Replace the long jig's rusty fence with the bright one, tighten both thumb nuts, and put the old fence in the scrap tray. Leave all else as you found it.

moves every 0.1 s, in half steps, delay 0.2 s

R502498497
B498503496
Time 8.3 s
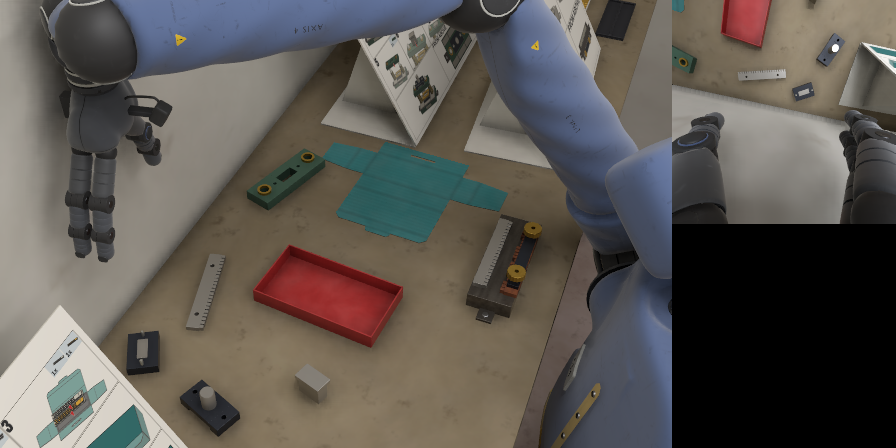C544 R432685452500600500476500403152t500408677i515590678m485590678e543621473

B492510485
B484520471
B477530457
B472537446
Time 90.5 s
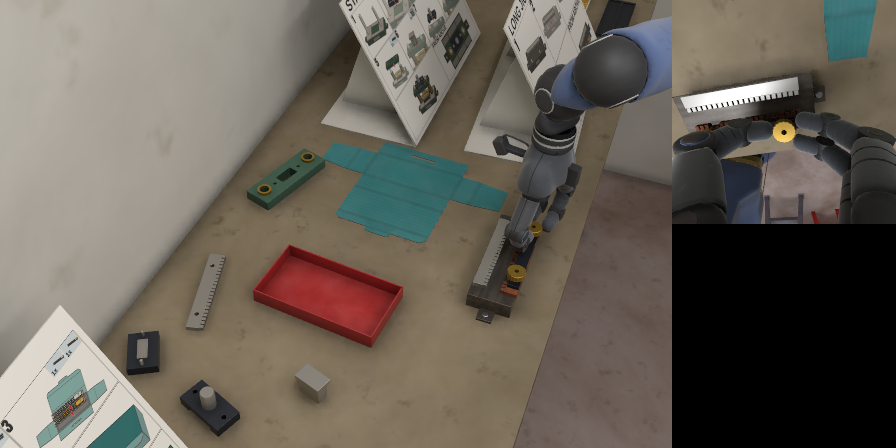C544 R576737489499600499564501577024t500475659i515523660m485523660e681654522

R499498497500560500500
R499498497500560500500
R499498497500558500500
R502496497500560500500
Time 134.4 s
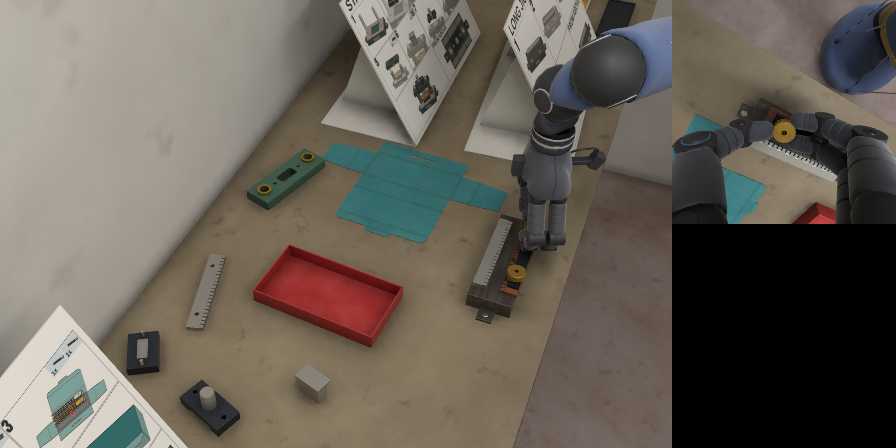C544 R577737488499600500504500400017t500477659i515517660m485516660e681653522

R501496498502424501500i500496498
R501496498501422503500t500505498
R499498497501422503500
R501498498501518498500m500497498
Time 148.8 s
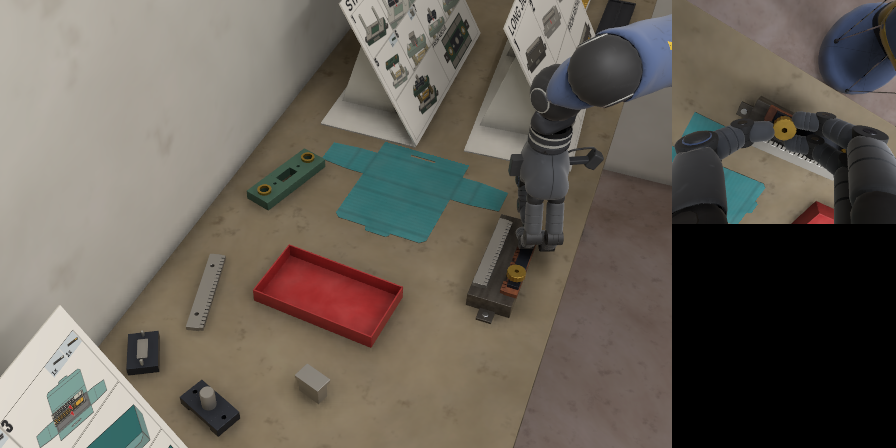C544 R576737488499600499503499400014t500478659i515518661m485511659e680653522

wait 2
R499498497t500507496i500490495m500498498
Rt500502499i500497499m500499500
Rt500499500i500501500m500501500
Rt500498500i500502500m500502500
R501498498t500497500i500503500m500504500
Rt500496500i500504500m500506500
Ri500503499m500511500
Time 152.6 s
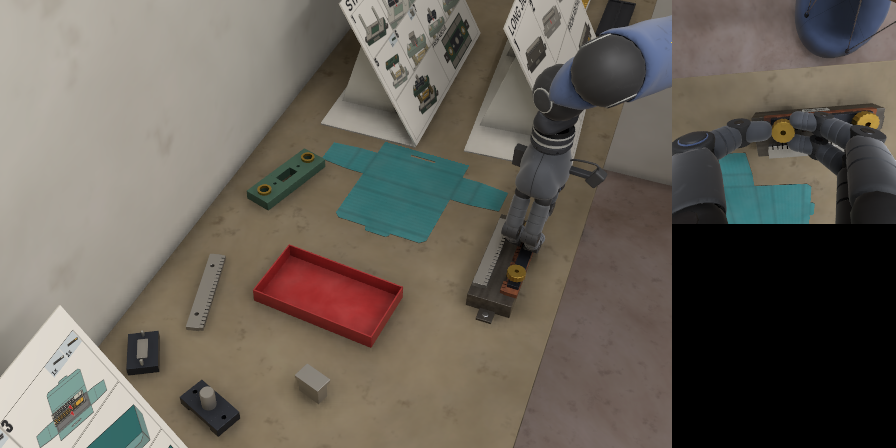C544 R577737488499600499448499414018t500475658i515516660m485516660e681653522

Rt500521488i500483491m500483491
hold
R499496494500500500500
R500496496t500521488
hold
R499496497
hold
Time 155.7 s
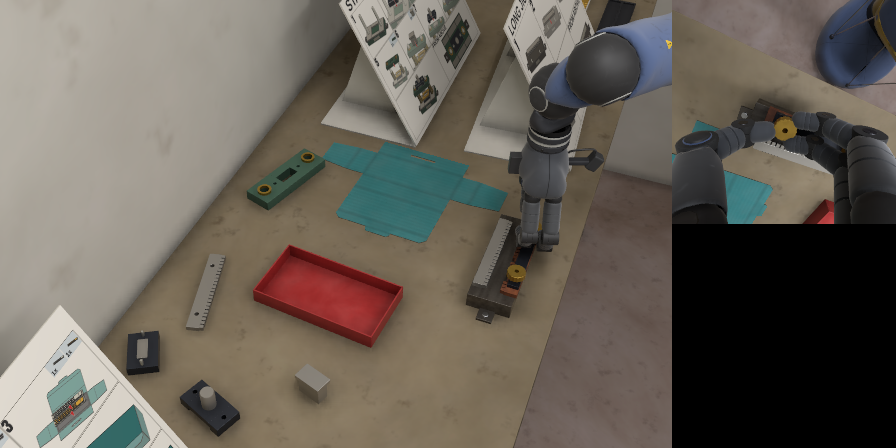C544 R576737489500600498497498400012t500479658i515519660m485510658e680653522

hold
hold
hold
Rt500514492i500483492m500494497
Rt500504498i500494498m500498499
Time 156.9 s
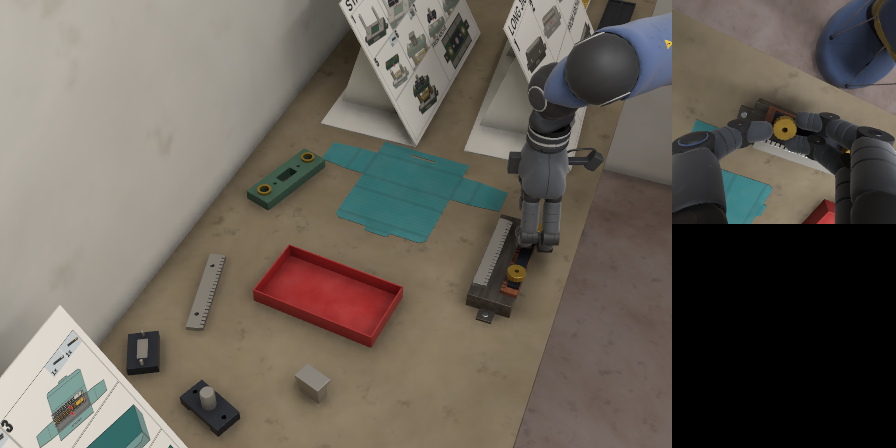C544 R576737489500600498495498400021t500474658i515523661m485514659e680653522

Rm500504501
Rm500499501
hold
Rm500498500
hold
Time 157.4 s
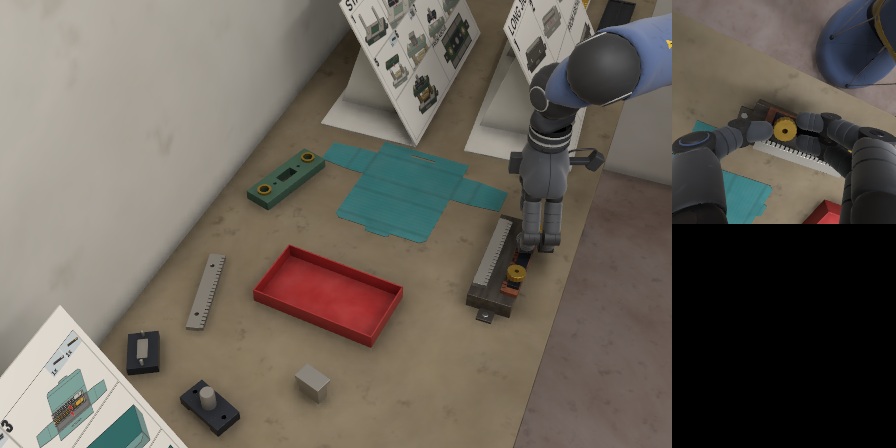C544 R576737489500600498495498400026t500476658i515523660m485525660e680653522

hold
R502498497503502499500t500504500i500495500m500495500
R503496495504502500500e509488489
Rt500499500i500495500m500495500e511490490
R502496497i500495500m500495500
Ri500501500m500495500
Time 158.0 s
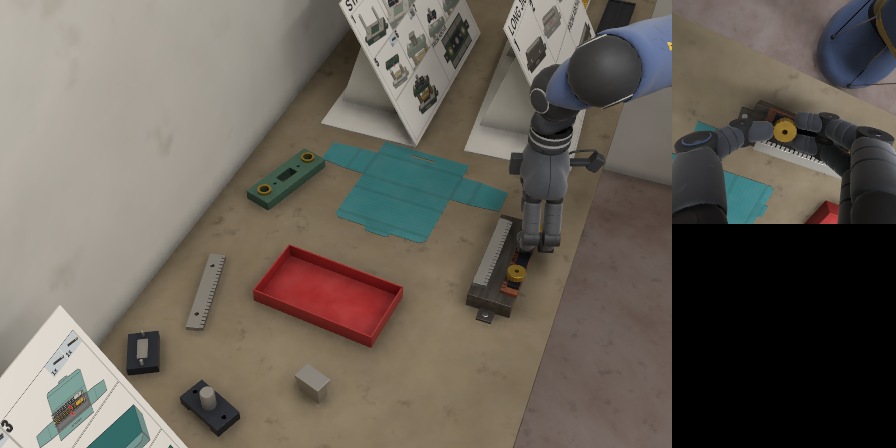C544 R576737489500600500494500400021t500477659i515520660m485520660e681652521

Ri500501500m500495500
Rt500502500i500499500m500500499
Rt500504499i500496499m500499499
Rt500505498m500498498
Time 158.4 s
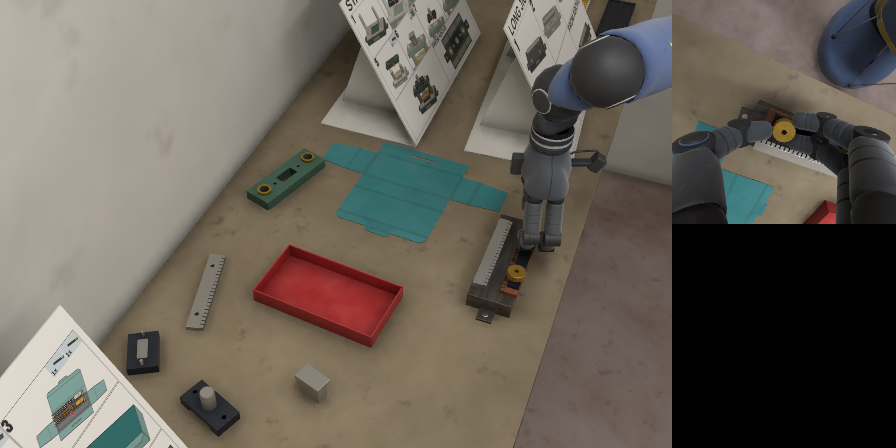C544 R577737488500600500494500400019t500475659i515519660m485516660e681651520

hold
hold
Ri500496498m500497498
hold
Rt500505499m500496499
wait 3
Re507494493
R500496496e510486488
Rt500505497i500495498m500496498e510486488
R499496497e510488488
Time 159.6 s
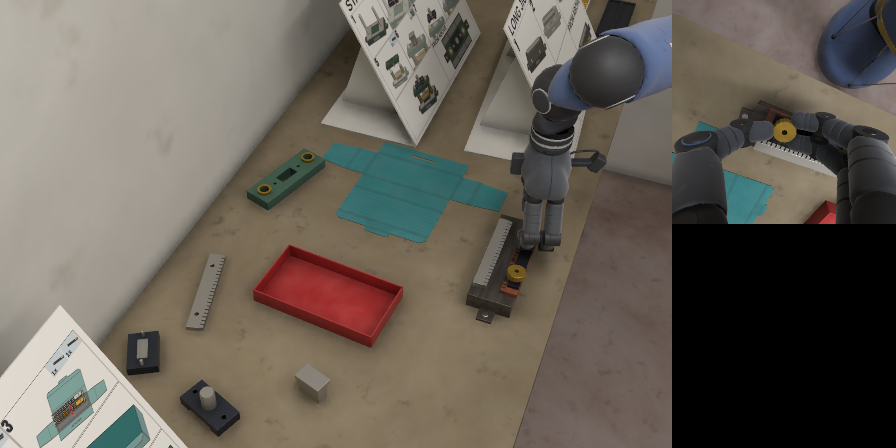C544 R577737489500600500494500400017t500477659i515518660m485516660e682650519

R499494497t500506497m500495498e510488488
Rt500506497i500495498e510488488
R499498497e502506504
Re500514512
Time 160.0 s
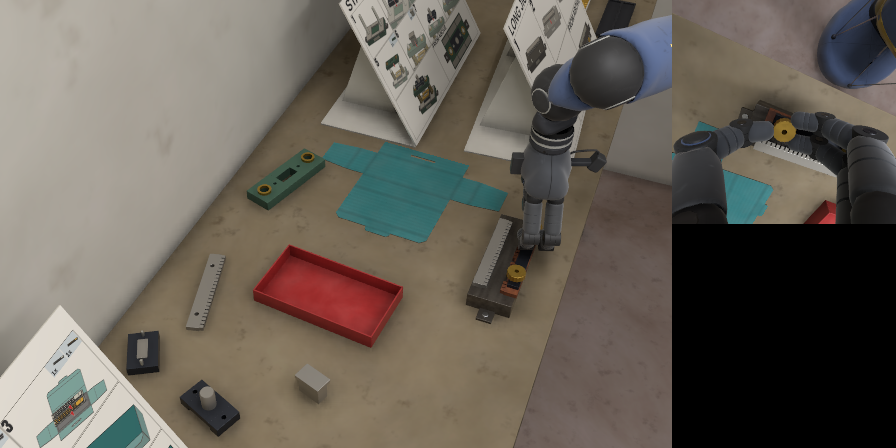C544 R577737488500600500494500400017t500477659i515517660m485516660e683646516

hold
hold
hold
hold
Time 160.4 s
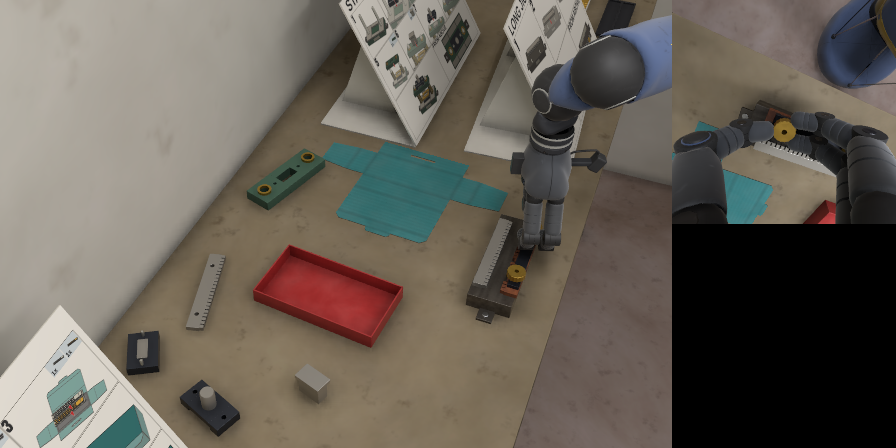C544 R577737488500600500494500400016t500477659i515517660m485515660e683647516

R500496496500490500500e508490488
R500496496500482500500e512476477
R500496496500478500500
R499498497500476500500
R499496497502472501500e503498495
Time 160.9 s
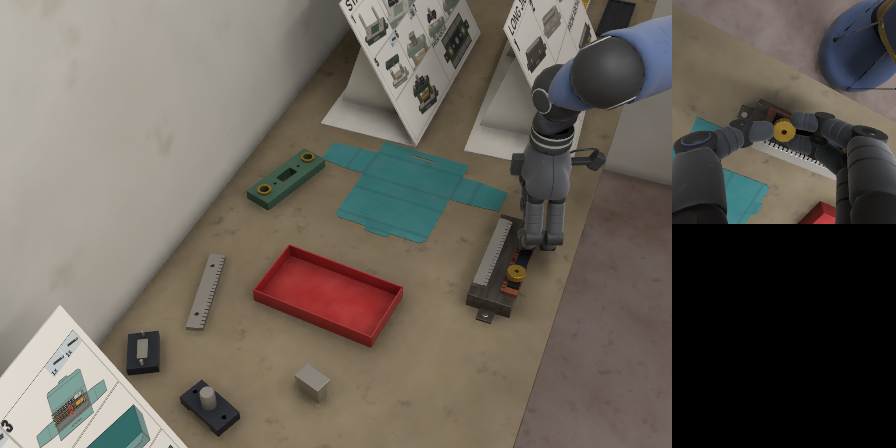C544 R577737488500600500501500400016t500477659i515517660m485515660e684644513

R500496496502470501500i500496498m500497498
R500496496500468500500i500495498
R501496498500464500500
R501496498500462500500i500494498
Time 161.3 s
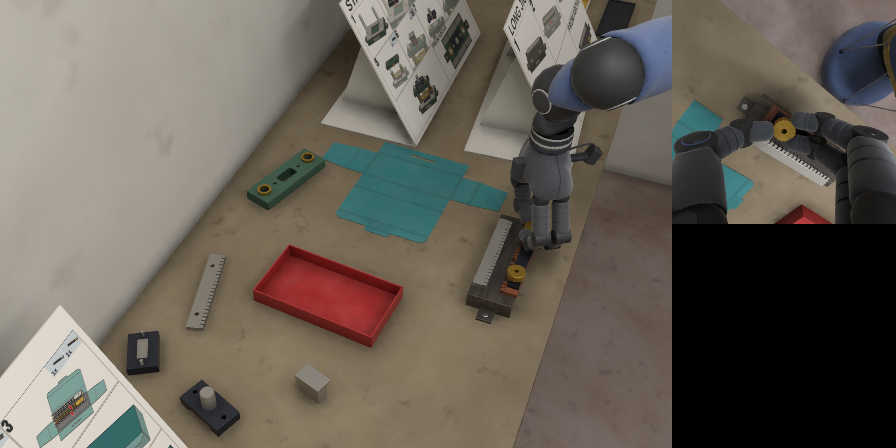C544 R576737488499600500521500402015t500477658i515517660m485513660e684643512

R502496497500462500500e504498498
R504498498502470501500
R504498498502480501500
R503498499500484500500
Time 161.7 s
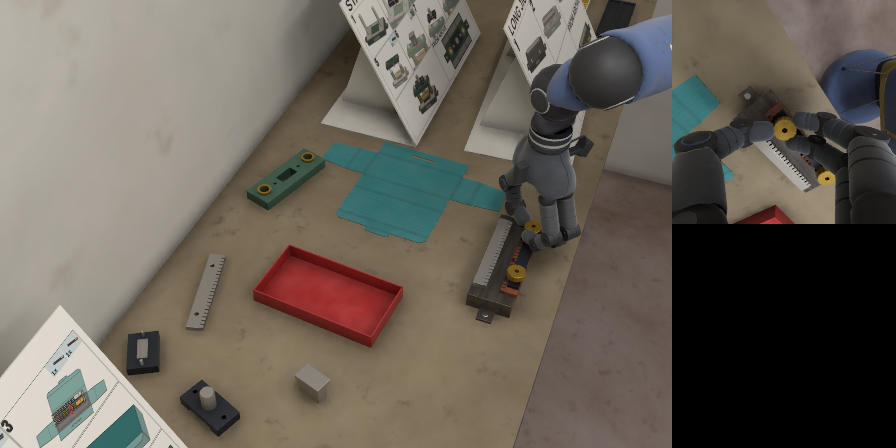C544 R576737488500600499547499412016t500478658i515519661m485513659e684642512

R501498498500484500500
R501498498500486500500
R503498499500484500500
R501498498500472500500e506502499
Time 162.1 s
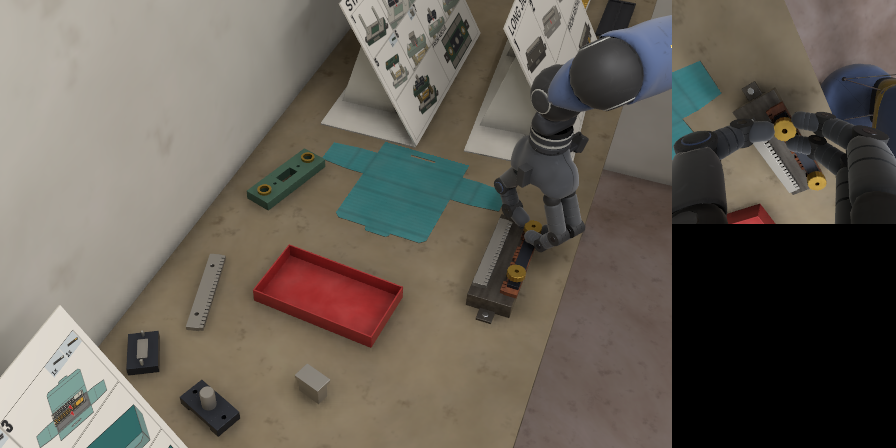C544 R576737488500600500559500419015t500478658i515518661m485514659e684642512

R501498498500462500500
R503498499500466500500
R503498499500476500500i500493496m500499500
R503498499500482500500
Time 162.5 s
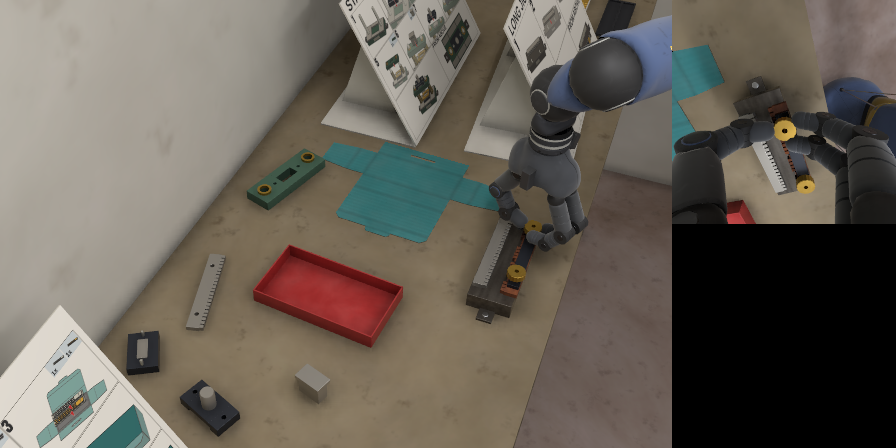C544 R576737488500600500574500432015t500478658i515518661m485513659e684641511

R501498498500508500500
hold
hold
hold
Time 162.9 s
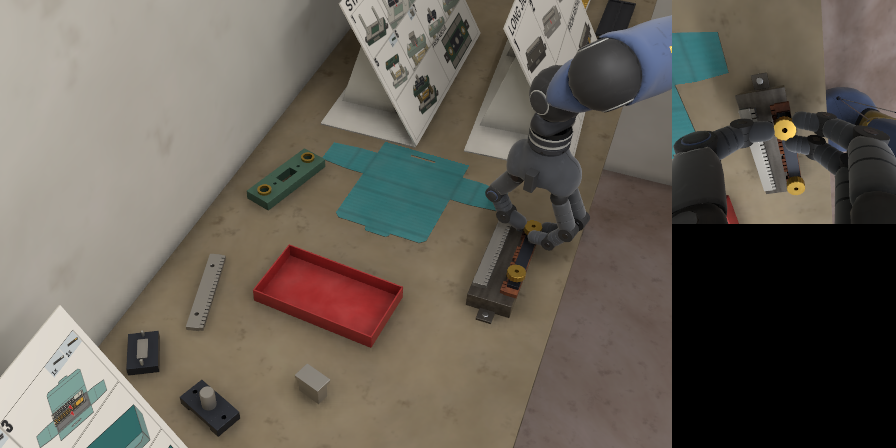C544 R576737488501600500578500438015t500478658i515519661m485512659e684641511

hold
R503498499500506500500t500509496i500489495m500498499
R504498500501512503500t500510495i500488494m500497498
R504498500501510503500t500512495i500487494m500495498
R504498500500504500500
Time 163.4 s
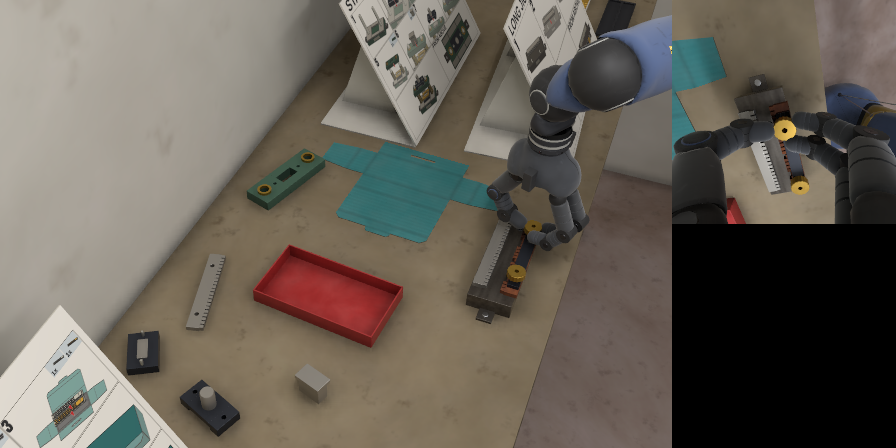C544 R576737488501600500576499435015t500478658i515518660m485513659e684641511

hold
hold
hold
hold
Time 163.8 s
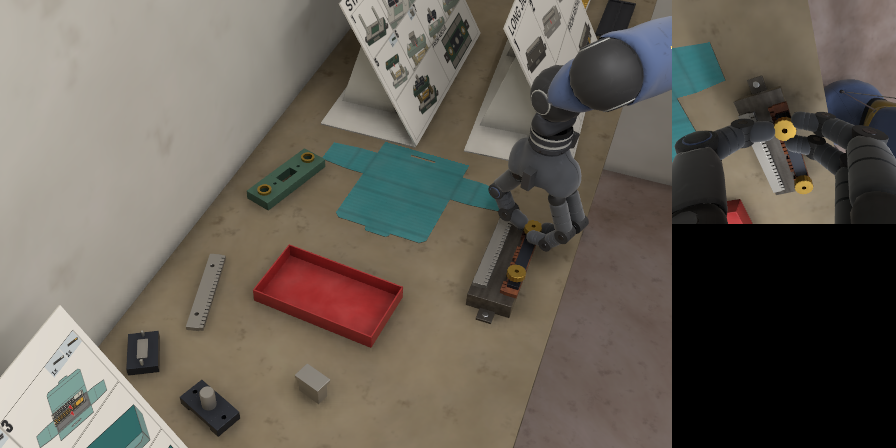C544 R576736488500600500573500432014t500478658i515518660m485513659e684642512

hold
R503496499
R503494499
R506494499
R506492499
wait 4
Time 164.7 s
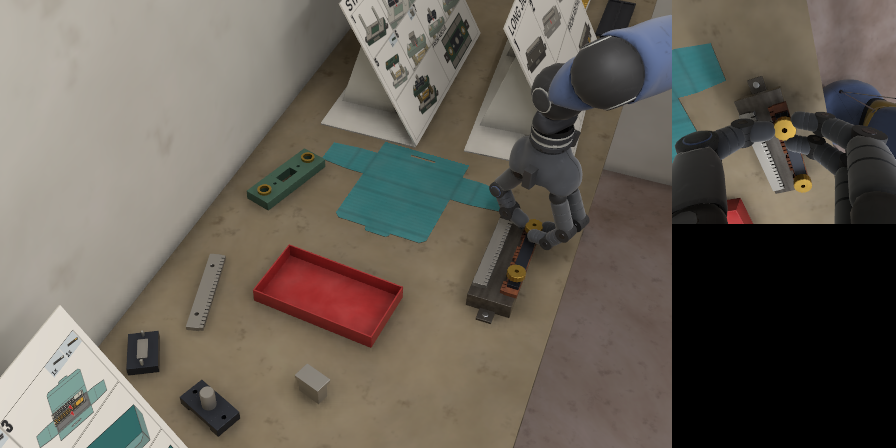C544 R577736488500600500573500432014t500478659i515517661m485513659e685642511

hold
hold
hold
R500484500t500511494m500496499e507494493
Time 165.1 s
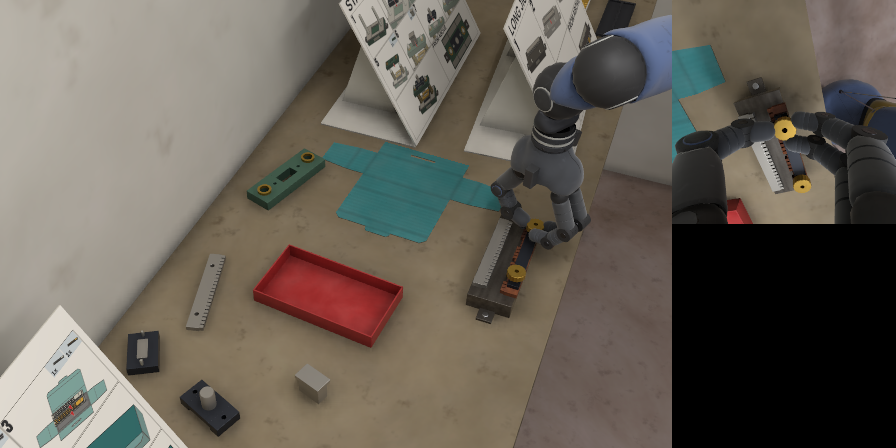C544 R577736488500600500573500432014t500478659i515517661m485513659e685642511

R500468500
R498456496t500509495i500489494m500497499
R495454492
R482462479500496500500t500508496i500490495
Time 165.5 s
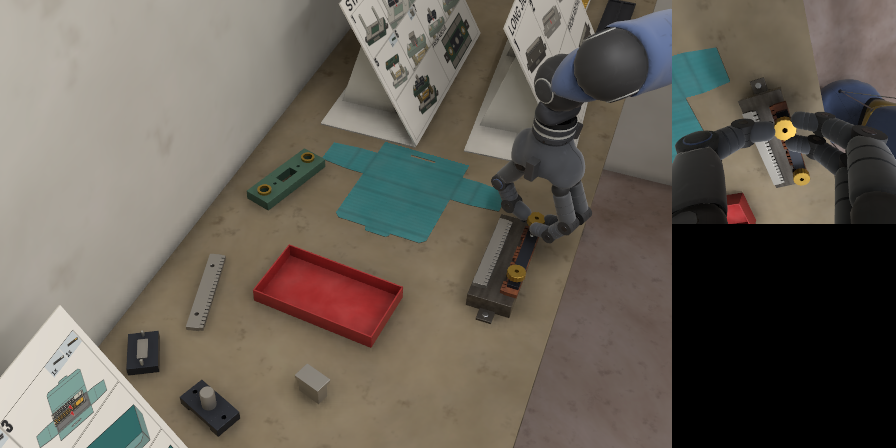C544 R577731489500600500573500431014t500479658i515517661m485513660e686640509

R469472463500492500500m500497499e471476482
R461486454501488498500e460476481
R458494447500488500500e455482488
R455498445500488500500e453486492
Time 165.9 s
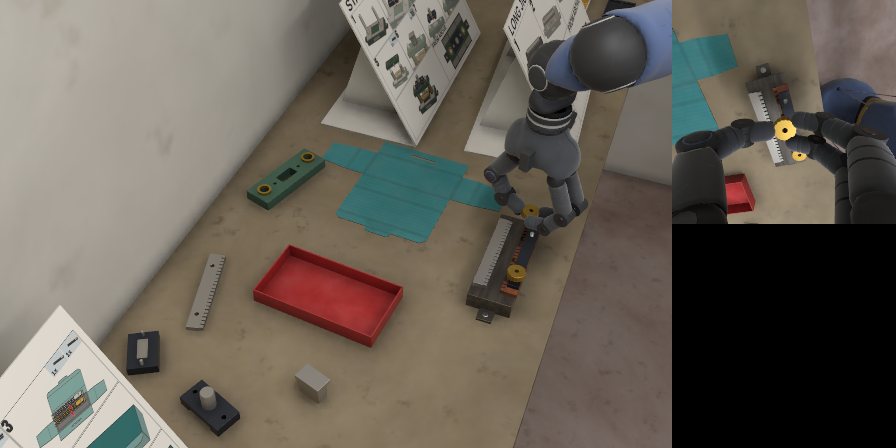C544 R572724483500600500576500435014t500479658i515518661m485513660e682635505

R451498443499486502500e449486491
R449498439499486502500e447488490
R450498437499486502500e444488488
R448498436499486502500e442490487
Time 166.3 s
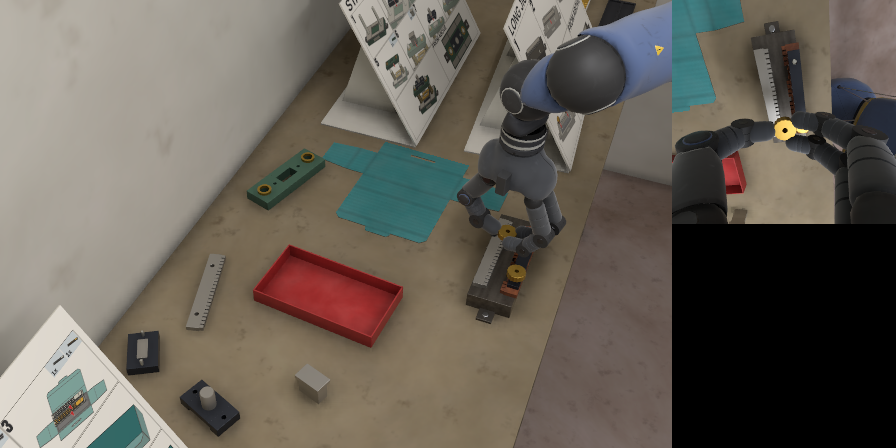C544 R561724472500600500582500443014t500479658i515518661m485513660e670630501

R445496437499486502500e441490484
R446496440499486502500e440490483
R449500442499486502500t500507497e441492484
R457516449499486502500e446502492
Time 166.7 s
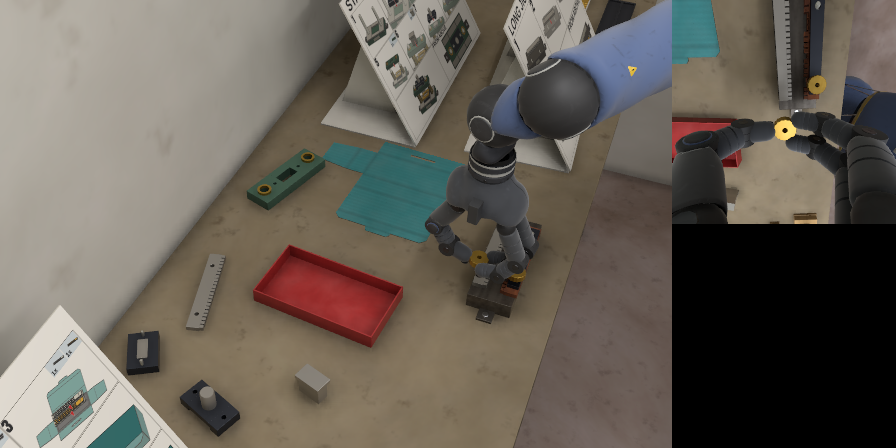C544 R549724458500600500588500452014t500479658i515518661m485513660e656626497

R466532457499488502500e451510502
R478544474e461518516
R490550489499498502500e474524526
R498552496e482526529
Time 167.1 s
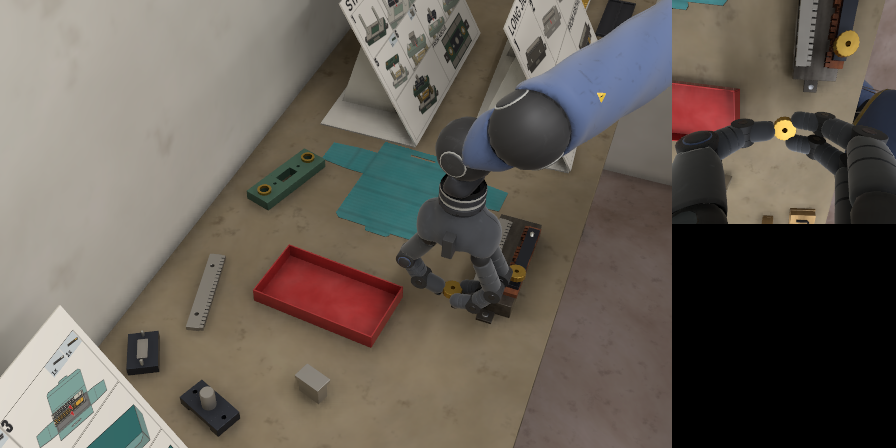C544 R540730448500600501592500460014t500478659i515517661m485513660e643625493

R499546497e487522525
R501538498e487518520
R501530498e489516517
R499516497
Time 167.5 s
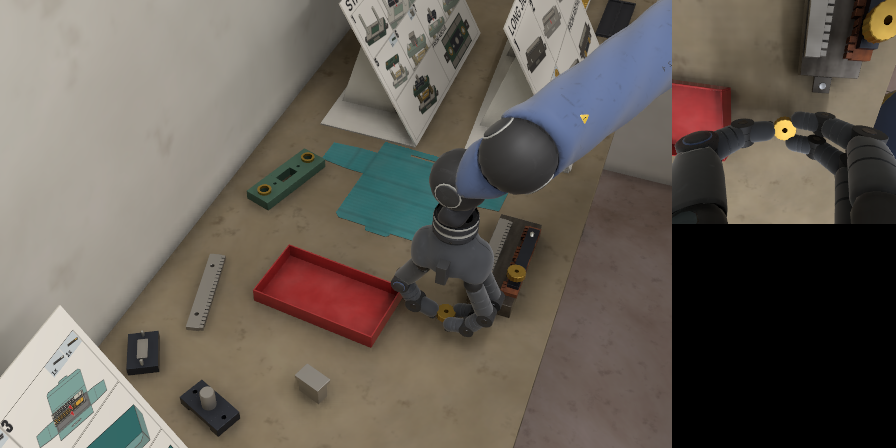C544 R539741448500600500592500461014t500478659i515517661m485513660e637629497

hold
hold
hold
R500500500
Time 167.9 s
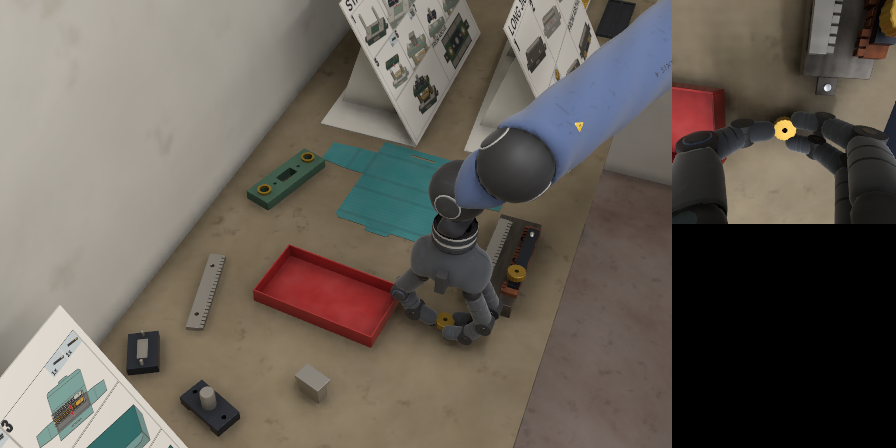C544 R539744448500600500592500461014t500478659i515517661m485513660e635631499

hold
R501500498
R501500498
R499502497
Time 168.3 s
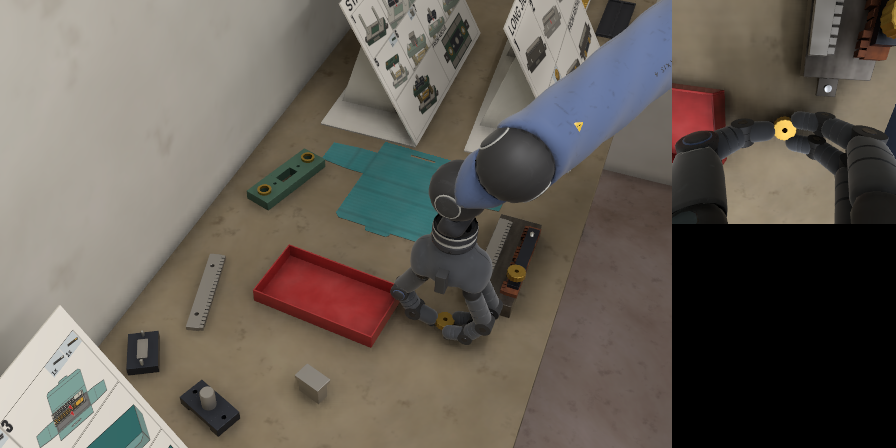C544 R539745448500600500592500461014t500478659i515517661m485513660e636632500

R500502496
R500502496
R501502498
hold
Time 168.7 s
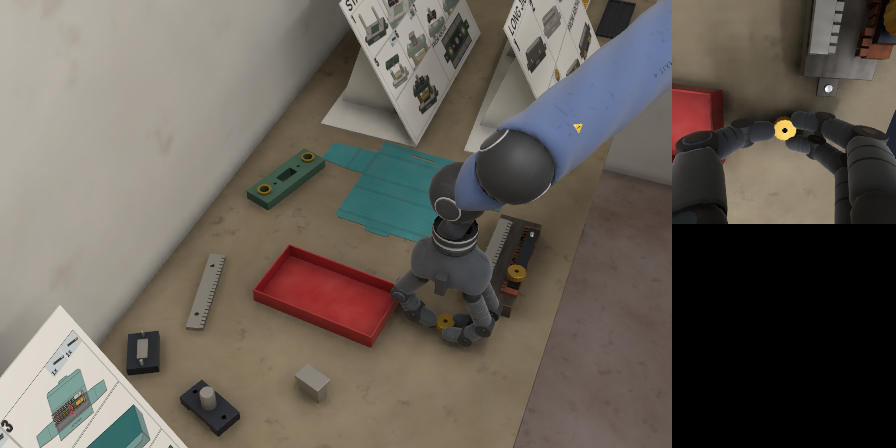C544 R540745448500600500592500461014t500478659i515517661m485513660e635632500

R501502498
R499502497
R499502497
R501502498
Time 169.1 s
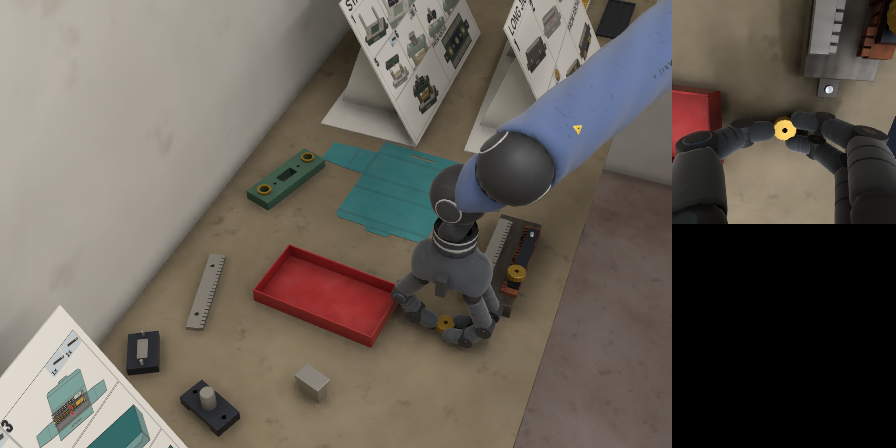C544 R540746448500600500592500461014t500478659i515517661m485513660e635632500

R501504498
R501502498
R501500498
R501500498
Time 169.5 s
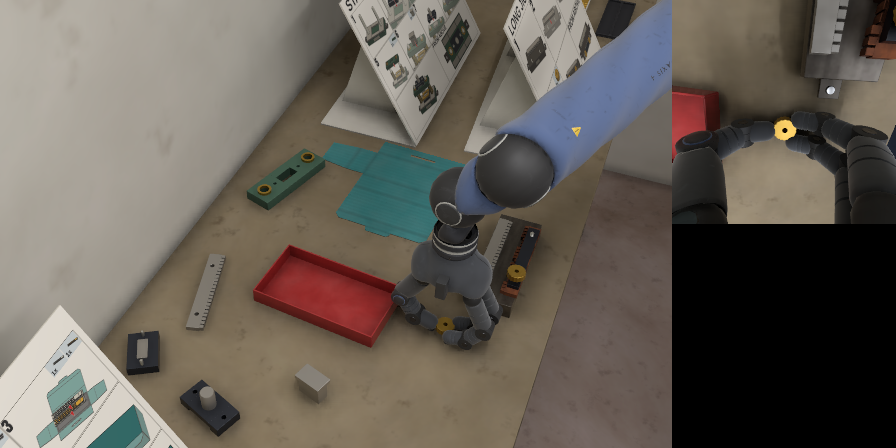C544 R540748448500600500592500461014t500478659i515517661m485513660e634633501

R499502497
R499498497
hold
hold
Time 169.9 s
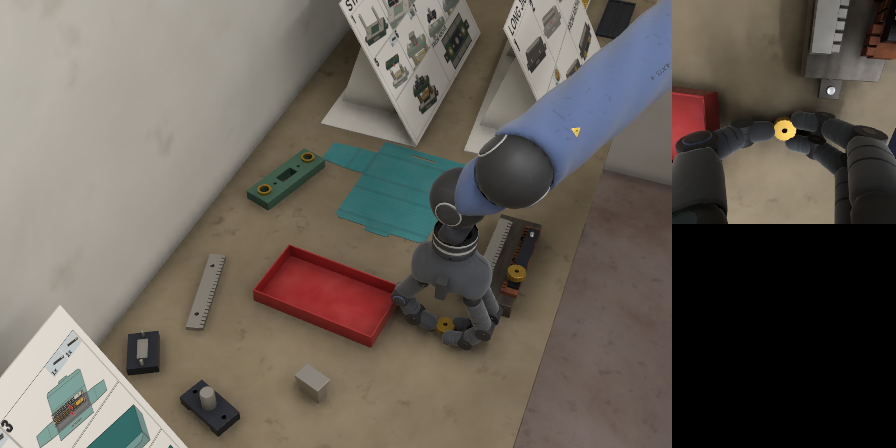C544 R540748448500600500592500461014t500478659i515517660m485513660e634633501

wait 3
Rt500505498i500493497m500498499
Rt500502499i500498499m500499500
Rt500499500i500501500m500501500
Rt500498500i500502500m500503500
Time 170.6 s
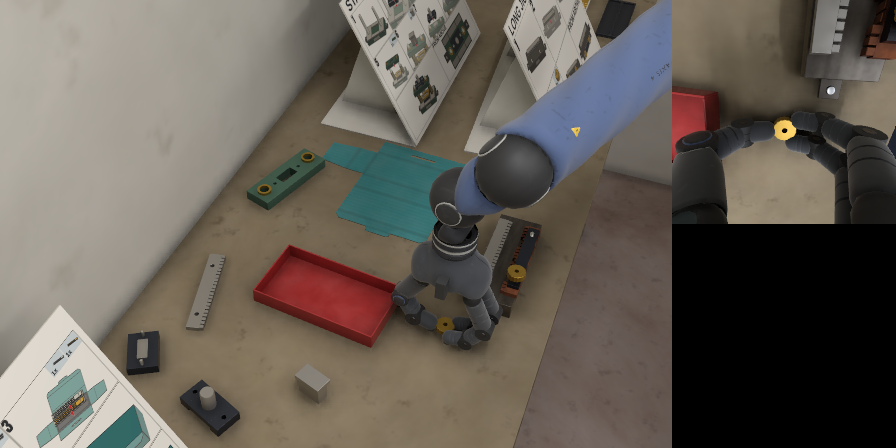C544 R540748448500600500592500461014t500478659i515517660m485513660e634633501

Rt500497500i500503500m500504500
Rt500496500i500504500m500506500
Rt500490500i500511500m500515500
Rt500493500i500509500m500512500
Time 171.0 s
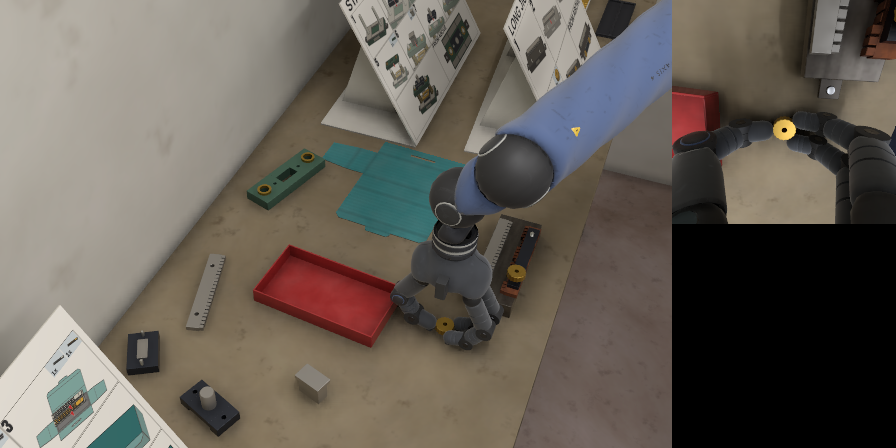C544 R540748448500600500592500461019t500476659i515520661m485515660e634633501

Rt500497500i500506500
hold
Rt500502500
hold
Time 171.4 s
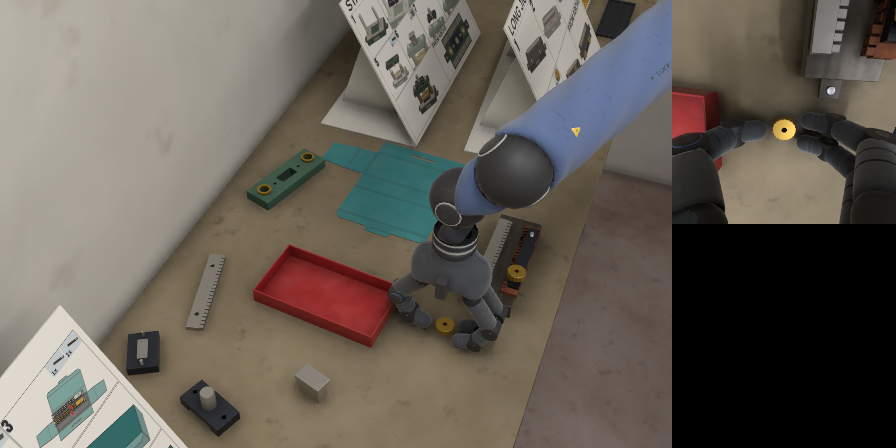C544 R540748448500600500592500461038t500468659i515529661m485528660e634633501

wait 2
R499494497
R499488497
R499486497i500500499
R501484498
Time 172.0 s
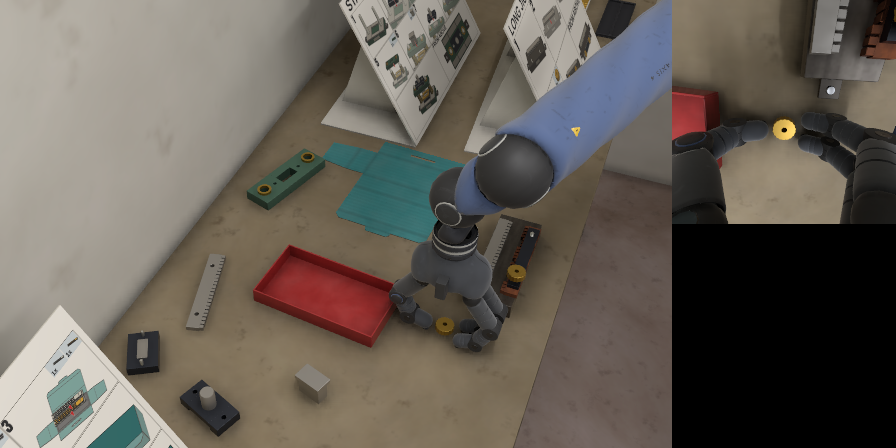C544 R540747448500600500592500461036t500470659i515529661m485529660e634633501

R501482498
R501482498
R499480497
R499478497
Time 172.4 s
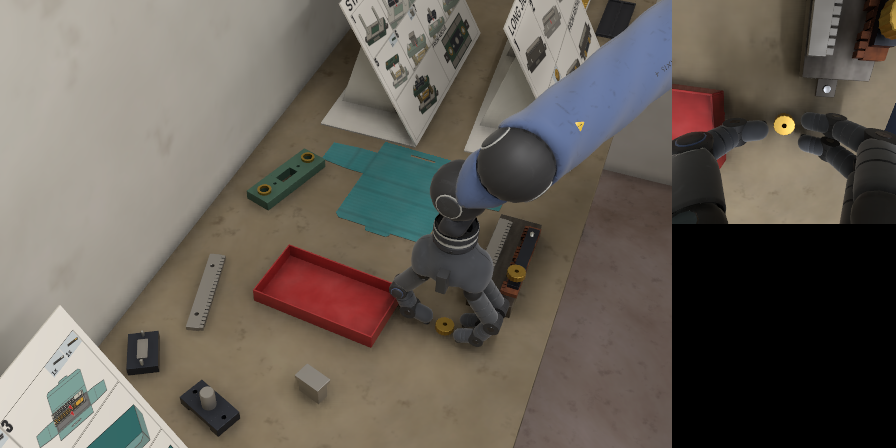C544 R540744448499600500592500461036t500470659i515529660m485529660e636632500

R499476497500506500500
R499474497500512500500
R501474498500520500500
R502474497500528500500e508494495
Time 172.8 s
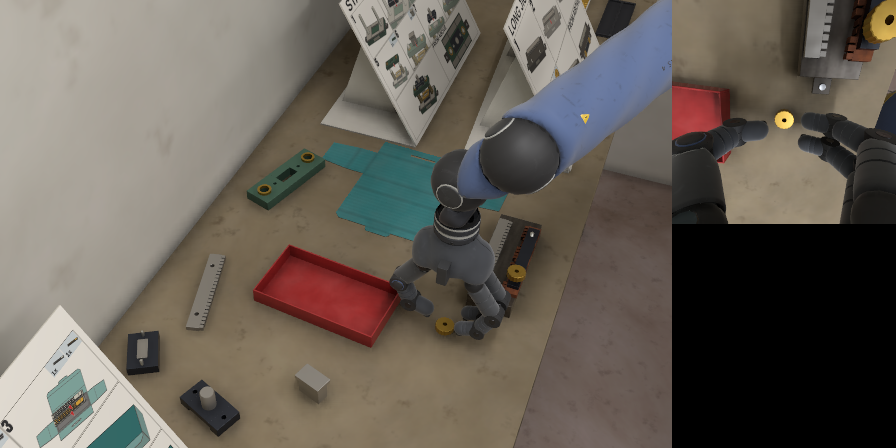C544 R540740448499600500591500459036t500470659i515529660m485529660e637631499

R501474498500532500500e509494494
R501472498500532500500
R504472500500532500500
R508472503501534498500
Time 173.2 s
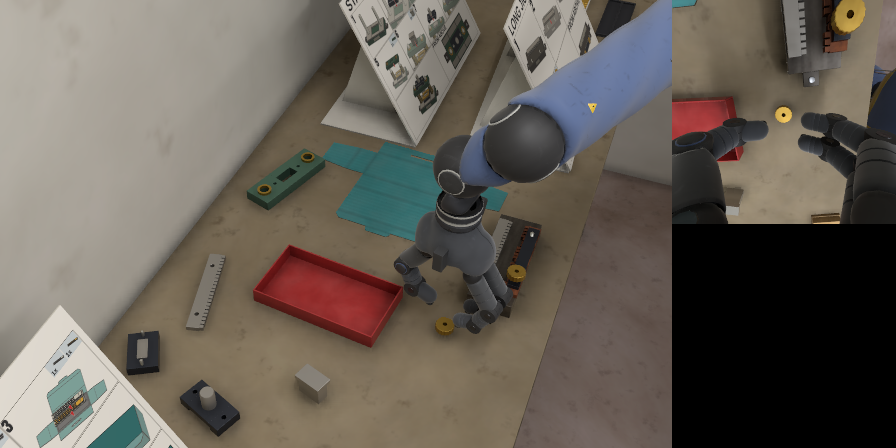C544 R540734448499600500581500442036t500470659i515529660m485529660e639629498

R511474505501536498500
R515476507500536500500
R517480511500536500500e525500506
R520486513501536498500
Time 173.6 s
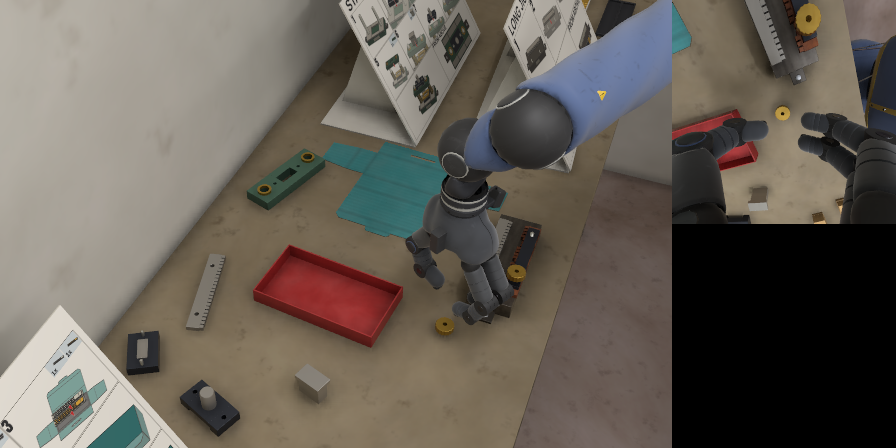C544 R542729449500600500563500422036t500470659i515529660m485529660e642629497

R523490512501536498500
R526494512500536500500
R526498512500536500500
R525498513500538500500e525510513
